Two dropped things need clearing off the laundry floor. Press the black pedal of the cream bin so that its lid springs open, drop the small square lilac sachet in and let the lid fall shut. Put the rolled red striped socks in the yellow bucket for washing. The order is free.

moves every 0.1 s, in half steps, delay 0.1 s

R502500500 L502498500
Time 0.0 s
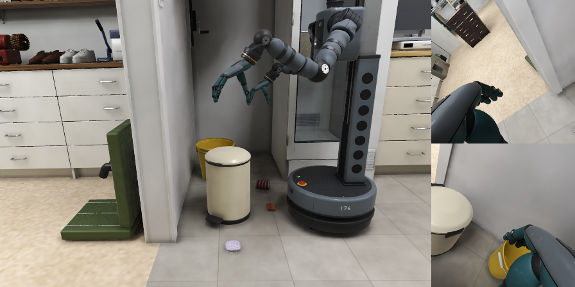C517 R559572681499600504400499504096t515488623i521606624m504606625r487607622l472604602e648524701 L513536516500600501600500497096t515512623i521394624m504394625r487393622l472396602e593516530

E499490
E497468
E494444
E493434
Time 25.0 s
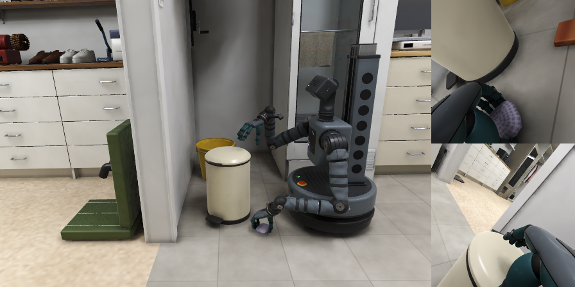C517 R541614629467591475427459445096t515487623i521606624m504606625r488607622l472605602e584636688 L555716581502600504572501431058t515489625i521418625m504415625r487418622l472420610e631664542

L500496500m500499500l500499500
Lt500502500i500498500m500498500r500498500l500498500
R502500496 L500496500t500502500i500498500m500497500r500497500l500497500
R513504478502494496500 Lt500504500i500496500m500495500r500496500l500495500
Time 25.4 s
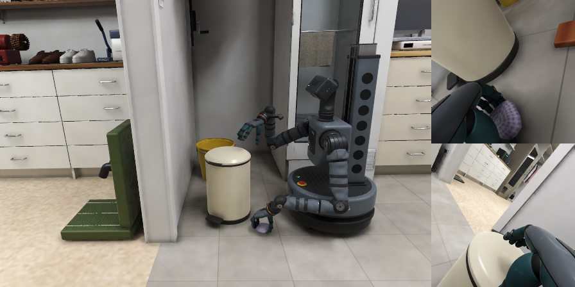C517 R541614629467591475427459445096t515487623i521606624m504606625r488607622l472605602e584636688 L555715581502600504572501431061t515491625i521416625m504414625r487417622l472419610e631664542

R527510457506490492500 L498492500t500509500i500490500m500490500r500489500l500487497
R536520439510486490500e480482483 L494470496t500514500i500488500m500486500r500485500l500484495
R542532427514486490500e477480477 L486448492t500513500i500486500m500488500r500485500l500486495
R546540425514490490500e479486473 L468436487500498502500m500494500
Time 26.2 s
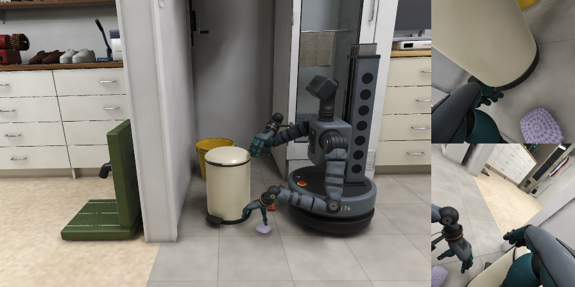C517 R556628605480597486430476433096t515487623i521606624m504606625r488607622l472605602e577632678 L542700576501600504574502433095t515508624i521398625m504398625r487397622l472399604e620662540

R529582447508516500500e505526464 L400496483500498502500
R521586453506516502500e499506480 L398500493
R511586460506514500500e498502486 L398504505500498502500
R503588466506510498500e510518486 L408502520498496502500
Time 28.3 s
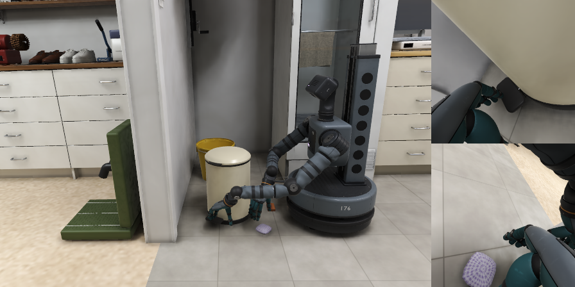C517 R553697581499600499432499427096t515487623i521606624m504606625r488607622l472605602e583645667 L501702580500600503576502435095t518508624i521397625m504397625r487397622l472399604e582646555

Lt540413460i505465475m500457481r496467483l492485489
Lt500418454i504477481m500468483r496470482l490482484
Lt482448468i502490490m500481485l492486486
Lt484471481i501496495m500495495r499490491l496495494
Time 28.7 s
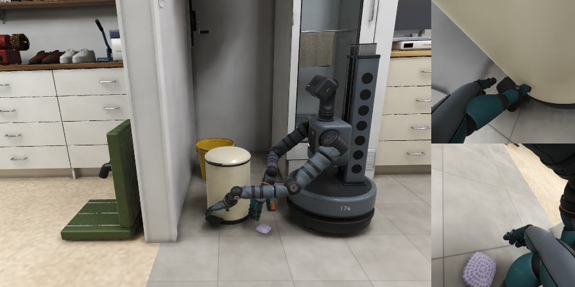C517 R553698581499600499432499427096t515487623i521606624m504606625r488607622l472605602e583645667 L501702578500600502576501435054t578428594i526363604m504355610r484367608l465386596e582646555

Lt491492496i501498498m500507506r499496496l498498497
Lt492504508i502508507m500554522r501524515l500507505
Lt486512515i502521515m501600499r505579515l506543514
Lt477517515i503520515m501597457r507602476l514575492
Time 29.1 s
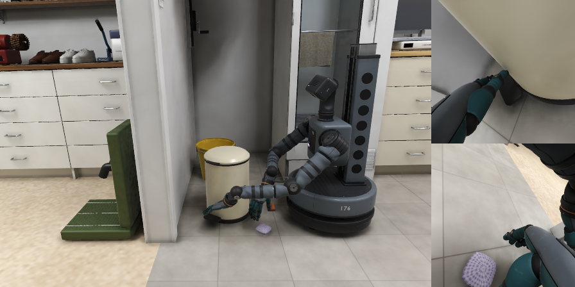C517 R553697581499600499432499427096t515487623i521606624m504606625r488607622l472605602e583645667 L501702580500600503576502435024t562402579i527362603m504364616r483362604l462384593e582646555

L500498500t475514509i502514509m501557440r506575442l515571460
Lt482510501i500511505l516535449
Li499509504
Lm500499495l500500491
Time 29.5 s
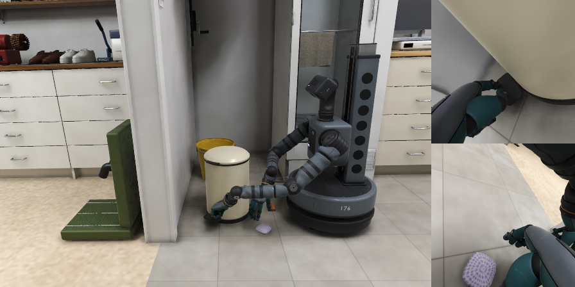C517 R553698581499600499432499427096t515487623i521606624m504606625r488607622l472605602e583645667 L501701580500600503576502435000t534418594i530384619m505460569r490463566l479463566e582646555

R500504500 L500498502t500502500r500500498l500500497
R506530498 L498498510
R510560494 L494500516
R508570494500498502500e516520484 L496500512
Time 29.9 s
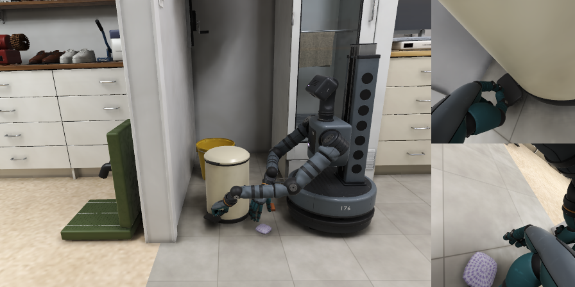C517 R553700581499600499432499427096t515487623i521606624m504606625r488607622l472605602e584646666 L501701581500600503576502435000t533421594i529390622m505459564r490462559l478463555e581645556

R504566496
R502552498
R504538500
R502518498
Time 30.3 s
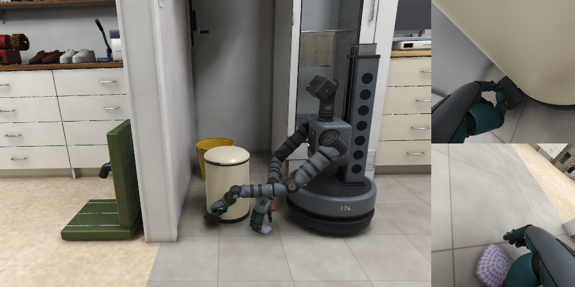C517 R554715580498600499432499426096t515487623i521606624m504606625r488607622l472605602e588650663 L500702582500600503576502435000t533422594i529390622m505459564r490462559l478463555e581645557

hold
hold
R500500502
Rt500503501i500498501m500497500r500497500l500498501
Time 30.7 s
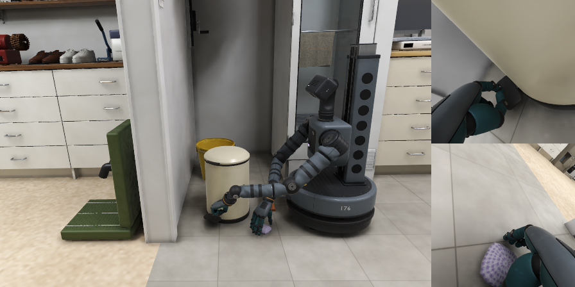C517 R555717579498600499432498426096t515487623i521606624m504606625r488607622l472605602e588651662 L500702582500600503576502435000t533422594i529390622m505459564r490462559l478463555e581645557

R500504500t500508501i500492501m500491500r500491500l501494503
R500508500t500511501i500489501m500487500r500488500l501492504
R502506500t500512500i500487500m500487500r500490499
Rt500512500i500489500m500487501r500489500l500495502
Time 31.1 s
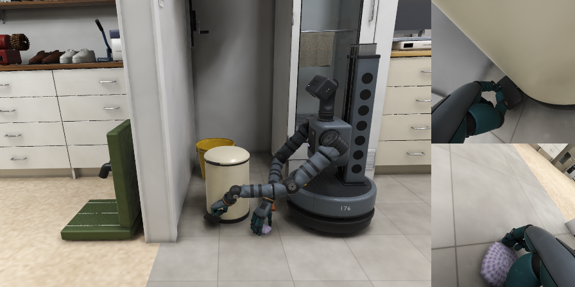C517 R555718579498600499432498426085t515497624i521596626m504598625r488597622l472598605e589651662 L500702582500600503576502435000t533422594i529390622m505459564r490462559l478463555e581645557

Rt500513500i500489500m500487501r500489500l500494503
Rt500510501i500496500m500497500r500493500l500492503 L500502500
Rt501524499i499489500m500495500r500496500l500493502 L496518502
Rt502538495i499482499m500492499r500496500l500495501 L492534502
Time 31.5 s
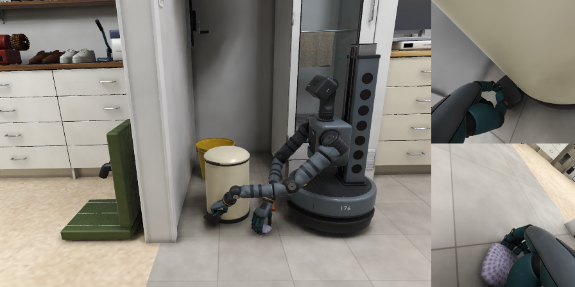C517 R555718579498600499432497426070t515504624i521588625m504589625r488587622l472590609e589652662 L500703582500600503576502435000t533422594i529390622m505459564r490462559l478463555e581645557

Rt502541493i499480499m500490499r500495500 L494540502
R500502502t502540492i500477498m500488499r500494500l500498500 L498540500
R500490502t502538491i500476497m501487498l500496500 L506542498
R500478502t501531493i500478497r500494499l500495500 L516544498
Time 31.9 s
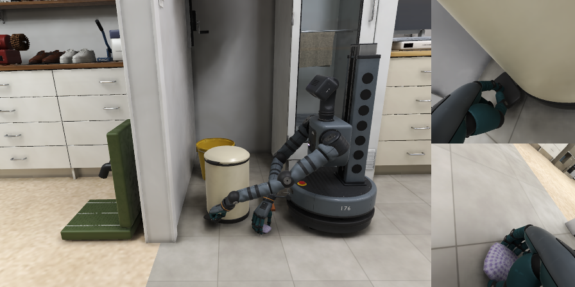C517 R555718579498600500432498426057t516514624i521586626m504586625r487586622l472586609e589651661 L497709583498600505576505435000t533422594i531387620m505459564r490462559l478463555e576639561

R498482500t500521496i499485498m500492499r500497500
Rt499511499i499491500m500496500 Li497505502
Rt499505500i500495500m500498500r500498500 Li497506503
Rt499502500i500497500m500499500r500499500 Li497507503
